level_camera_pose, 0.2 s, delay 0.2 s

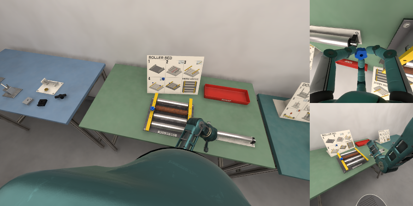R 333 779 307, 36 85 39, -72 -1 69, 27, tips 0 -23 152, 18 11 152, -19 11 151. Base. Camera 861, 0 83 56, 100 0 0
R583695327536585539428499569027t500500500i500500500m500500500 B500500500

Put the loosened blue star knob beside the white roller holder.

R592702315512597521486481597012t500508497i495496498m507492496
